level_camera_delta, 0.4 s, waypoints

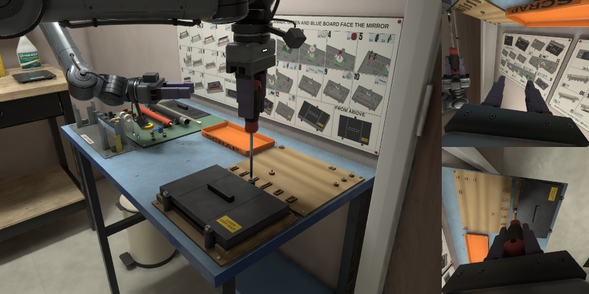R 51 193 598, 0 100 0, -57 0 -82, 32. L -96 223 862, 99 0 -12, 12 0 99, 44. Base. Camera 385, -1 41 91, 100 3 0

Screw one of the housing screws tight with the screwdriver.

R501507500501547499469
